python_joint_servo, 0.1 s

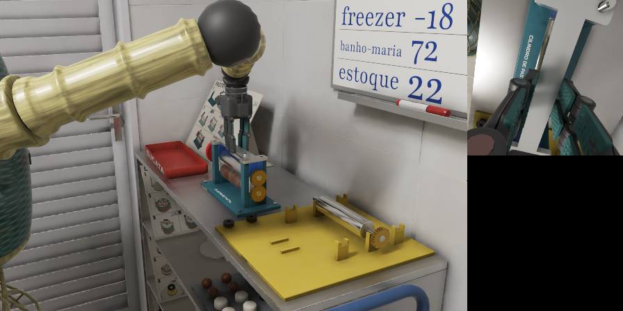R joints 113 29 65 97 109 76 -23, 760 -46 165, -1 0 -100, 100 -10 0, 27. Torso joints 695. Base. Camera 88 -1170 546, 48 82 -30, 86 -51 -2
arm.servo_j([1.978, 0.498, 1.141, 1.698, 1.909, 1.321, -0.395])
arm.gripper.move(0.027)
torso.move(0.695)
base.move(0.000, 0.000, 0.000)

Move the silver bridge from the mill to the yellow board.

arm.servo_j([1.996, 0.498, 1.151, 1.695, 1.924, 1.339, -0.398])
arm.gripper.move(0.017)
